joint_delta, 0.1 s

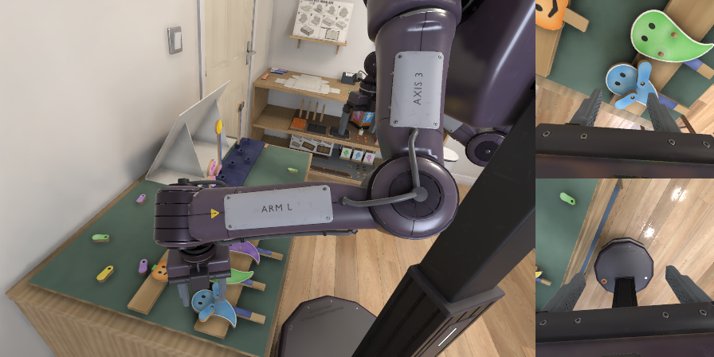R joints 0 0 -32 114 1 -114 31, 374 -36 1039, 0 0 -100, 0 -100 0, 110. L joints -42 10 62 88 -76 -51 8, 25 518 858, -10 -5 -99, -14 -99 6, 61. Torso joints 922. Base. Camera -296 553 1383, 75 -33 -57, -33 -94 11

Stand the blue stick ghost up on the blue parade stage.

R500500500499500501500500 L509510498488488491596500 B500500500
